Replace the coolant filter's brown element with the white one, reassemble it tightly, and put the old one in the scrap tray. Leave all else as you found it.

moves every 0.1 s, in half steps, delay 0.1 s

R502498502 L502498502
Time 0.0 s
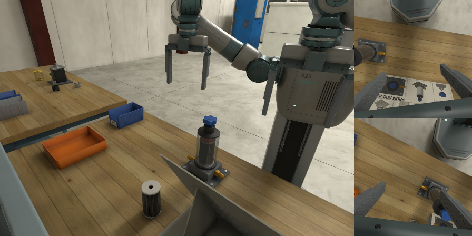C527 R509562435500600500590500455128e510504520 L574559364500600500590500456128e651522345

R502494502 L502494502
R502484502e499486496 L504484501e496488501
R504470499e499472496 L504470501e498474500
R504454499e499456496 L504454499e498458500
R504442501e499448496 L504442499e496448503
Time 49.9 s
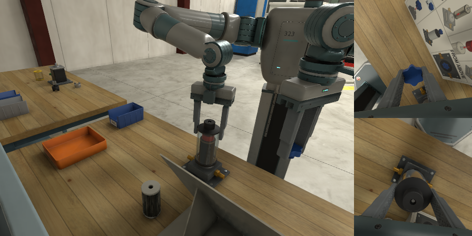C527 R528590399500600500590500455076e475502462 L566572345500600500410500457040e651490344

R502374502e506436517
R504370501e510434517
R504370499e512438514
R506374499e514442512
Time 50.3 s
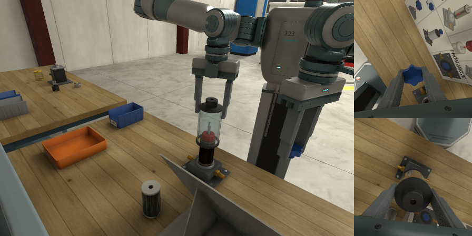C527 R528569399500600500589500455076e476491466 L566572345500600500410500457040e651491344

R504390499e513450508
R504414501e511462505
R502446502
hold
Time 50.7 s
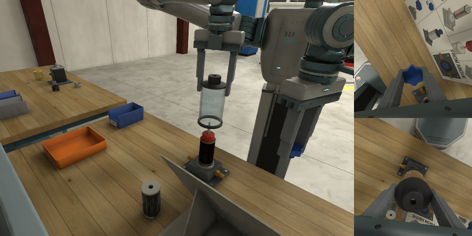C527 R528553399500600500590500455076e478483467 L566571345500600500410500457040e651490344

R502490500
hold
hold
hold
R489484520
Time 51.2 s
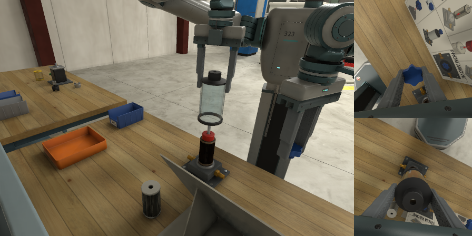C527 R528552399500600500590500455076e478483467 L566572345500600500410500457040e651490344

R473478540
R451486567
R436508588e468534603
R426532595e468550616
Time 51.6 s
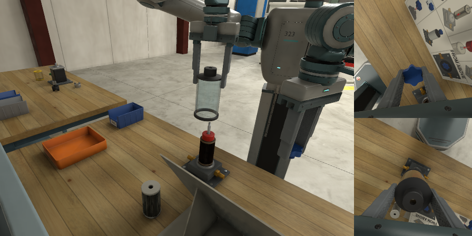C527 R522550406500600500590500455076e474486480 L566572345500600500410500457040e651490344

R426550595e472560615
R434568588e477568608
R441580581e484570599
R450594574e490570588
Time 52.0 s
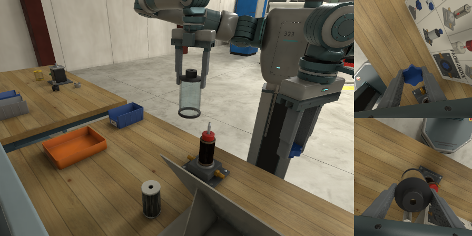C527 R509560422500600500590500456076e470497499 L566571345500600500410500457040e651491344

R455604565e495568577
R463612554e498560561
R472618542e498554547
R482624531e500546526
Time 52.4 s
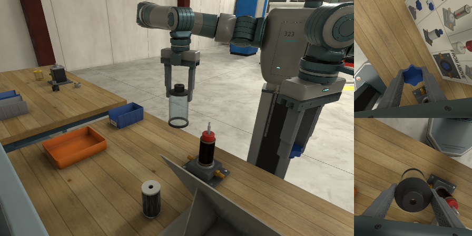C527 R501578433500600500590500456076e469508512 L566571345500600500410500457040e651490344

R489624522e498540512
R496610513e497532496
R499590506
R503566504
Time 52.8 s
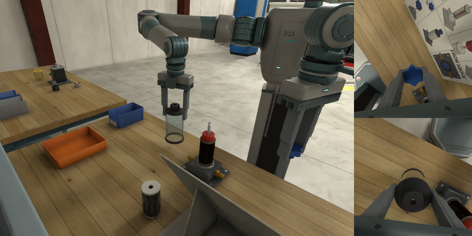C527 R499599436500600501590500455076e469514513 L566571345500600500410500457040e651490344

R502544502
R502522502
R502508502498500500526
hold
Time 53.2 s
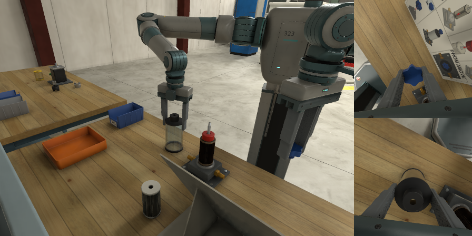C527 R499607436500600500590500455076e469515512 L566572345500600500410500457040e651490344

hold
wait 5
R502496500
hold
hold
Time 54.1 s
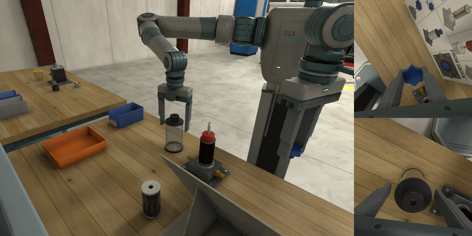C527 R499607436500600500590500455102e469516512 L566572345500600500410500457040e651490344

R502468500
R502434498
R505400495
R513384490502500500464
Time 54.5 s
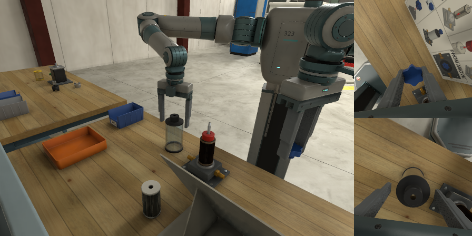C527 R499599436500600499590500455102e469514514 L566572345500600500410500457040e651490344

R525380474e498454468
R538384456e496444440
R554398436e497436409
R566412422e503436389
